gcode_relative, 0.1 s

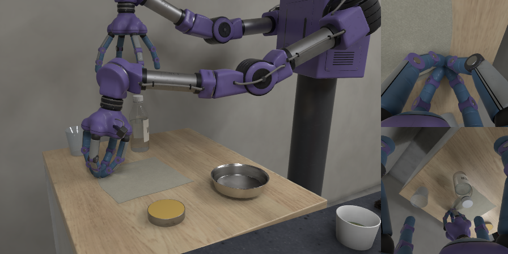R 737 0 275, 0 0 -100, -36 93 0, 195, tips 0 -110 179, 109 0 179, 0 109 179, -109 0 179. L 829 315 20, 23 9 -97, 38 91 17, 3, tips 0 11 179, 12 2 178, -2 -12 178, -13 -2 179. Camera 721 1176 401, -17 -94 -29, -99 17 0

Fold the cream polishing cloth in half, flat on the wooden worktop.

T2 G91 G1 X-0.5 Y2.2 Z10.5 A0.0 B0.0 C0.0 S0.0
T2 M100 (thumb) 0.0 1.0 1.0
T2 M100 (index) 1.3 -0.1 1.3
T2 M100 (middle) -0.8 -0.1 1.2
T2 M100 (ring) -1.1 0.9 1.1
